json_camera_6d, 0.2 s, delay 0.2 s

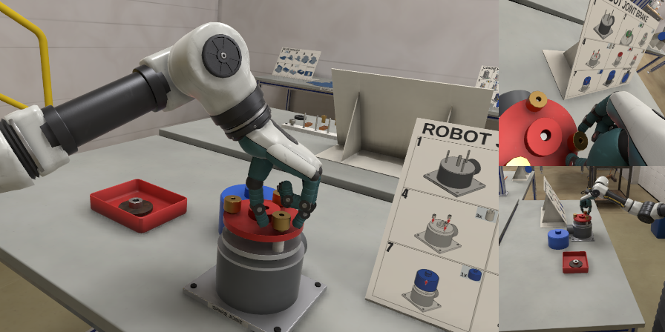R 42 69 529, -8 94 32, 99 3 15, 18, tips 16 24 124, 15 70 126, 6 44 74, -10 41 64, -22 40 58. Base. Camera 387, 8 -94 -33
{"arm": {"position": [0.042, 0.069, 0.529], "rotation": [-0.132, -0.331, 0.934, 0.988, 0.031, 0.151], "gripper": 0.018, "thumb": [0.016, 0.024, 0.124], "index": [0.015, 0.070, 0.126], "middle": [0.006, 0.044, 0.074], "ring": [-0.010, 0.041, 0.064], "little": [-0.022, 0.040, 0.058]}, "base": [0.000, 0.000, 0.000]}

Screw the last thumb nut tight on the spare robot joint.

{"arm": {"position": [0.042, 0.067, 0.528], "rotation": [-0.720, -0.284, 0.634, 0.690, -0.187, 0.699], "gripper": 0.018, "thumb": [0.015, 0.024, 0.124], "index": [0.015, 0.070, 0.126], "middle": [0.006, 0.044, 0.074], "ring": [-0.010, 0.040, 0.065], "little": [-0.021, 0.039, 0.060]}, "base": [0.000, 0.000, 0.000]}
